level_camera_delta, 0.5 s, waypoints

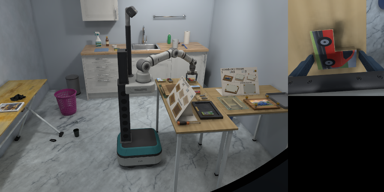R 585 973 2447, 0 100 0, 100 0 3, 110. Base. Camera 1802, 0 44 90, 100 0 0

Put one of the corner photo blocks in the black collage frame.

R500501500500500500460 B500500500
